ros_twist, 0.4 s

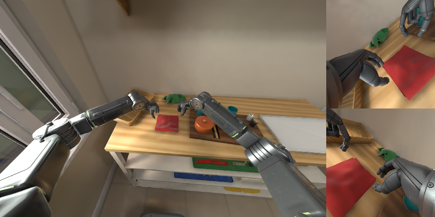R 636 -68 939, -4 25 -97, 97 23 2, 26, tips 12 20 104, 20 58 105, 5 58 105, -8 34 55, -18 33 50. L 612 86 936, -4 -21 -98, -97 24 -1, 37, tips 12 -14 104, 20 -64 105, 6 -64 106, -9 -34 55, -18 -33 50. Base. Head 4 42. Camera 139 6 1418, 74 5 -67, 7 -100 0

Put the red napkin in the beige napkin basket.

right_twist: {linear: {x: 0.000, y: 0.000, z: 0.000}, angular: {x: 0.00, y: 0.00, z: 0.00}}
right_gripper: {position: 0.026}
right_thumb: {thumb_x: 0.000, thumb_y: 0.000, thumb_z: 0.000}
right_index: {index_x: 0.000, index_y: 0.000, index_z: 0.000}
right_middle: {middle_x: 0.000, middle_y: 0.000, middle_z: 0.000}
right_ring: {ring_x: 0.000, ring_y: 0.000, ring_z: 0.000}
right_little: {little_x: 0.000, little_y: 0.000, little_z: 0.000}
left_twist: {linear: {x: -0.125, y: -0.072, z: -0.028}, angular: {x: 0.23, y: 0.07, z: -0.06}}
left_gripper: {position: 0.047}
left_thumb: {thumb_x: 0.000, thumb_y: 0.014, thumb_z: 0.000}
left_index: {index_x: 0.000, index_y: -0.012, index_z: 0.000}
left_middle: {middle_x: 0.000, middle_y: -0.012, middle_z: 0.000}
left_ring: {ring_x: 0.000, ring_y: 0.000, ring_z: 0.000}
left_little: {little_x: 0.000, little_y: 0.000, little_z: 0.000}
cmd_vel: {linear: {x: 0.000, y: 0.000}, angular: {z: 0.000}}
head: {pan: 0.00, tilt: 0.00}
